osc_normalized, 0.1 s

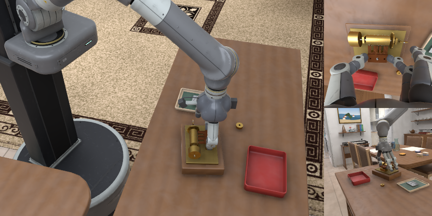R 720 14 84, 0 0 -100, -50 87 0, 50, tips 0 -39 176, 30 95 177, 0 34 178, -30 106 171. Camera 977 -684 898, -38 61 -69, 85 53 0

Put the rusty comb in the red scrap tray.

[0.000, -0.001, 0.003, 0.000, 0.000, 0.000, 0.54, 0.000, 0.000, 0.000, 0.000, 0.000, 0.000, 0.000, 0.000, 0.000, 0.000, 0.000, 0.000]
